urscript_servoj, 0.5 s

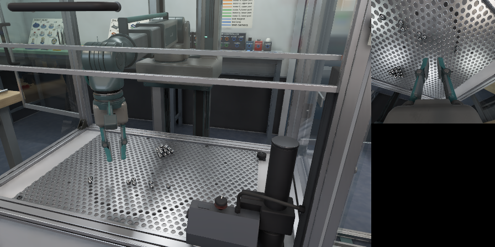R joints -7 89 112 112 0 -89 -26, 727 90 63, 0 0 -100, 56 -83 0, 19. Torso joints 614. Camera 1221 408 382, -88 -25 -39, -27 96 0
servoj([-0.1302, 1.5489, 0.112, 0.112, 0.0044, -1.5480, -0.4590])
rq_move(204)
set_torso([0.614])

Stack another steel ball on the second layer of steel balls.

servoj([-0.0647, 1.5353, 0.139, 0.139, 0.0013, -1.5306, -0.4074])
